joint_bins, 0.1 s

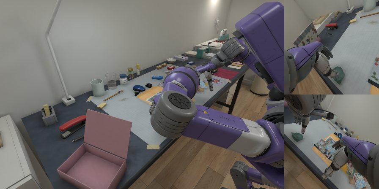R joints 148 35 -71 126 -97 96 -104, 460 -30 162, -1 0 -100, 97 26 -1, 96, tips 15 -12 123, 21 106 124, 4 106 125, -13 107 122. L joints 157 44 -102 120 79 -109 128, 523 196 84, 3 -1 -100, -53 -85 0, 53, tips 15 -12 125, 21 -79 125, 4 -80 126, -13 -80 122. Torso joints 176. Camera 176 649 526, 62 -60 -51, -71 -71 -4

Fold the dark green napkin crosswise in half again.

128 128 128 128 128 128 128 255 128 128 128 128 128 128 128 128 128 128 128 128 131 133 125 132 124 137 114 89 128 126 128 128 131 128 128 132 128 128 131 128 129
